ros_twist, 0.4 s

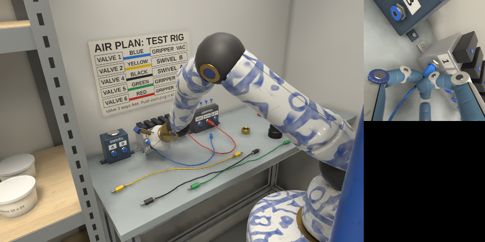R 632 275 45, 76 19 -62, 48 -81 35, 2, tips 0 -11 133, -3 -2 123, -9 7 133. Base. Camera -225 462 532, 85 -32 -41, -37 -93 -5

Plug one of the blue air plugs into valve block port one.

twist: {linear: {x: -0.003, y: 0.001, z: 0.001}, angular: {x: 0.00, y: 0.00, z: 0.00}}
gripper: {position: 0.000}
thumb: {thumb_x: 0.000, thumb_y: -0.008, thumb_z: 0.006}
index: {index_x: 0.009, index_y: 0.005, index_z: 0.006}
middle: {middle_x: -0.012, middle_y: 0.007, middle_z: 0.010}
cmd_vel: {linear: {x: 0.001, y: 0.000}, angular: {z: 0.000}}
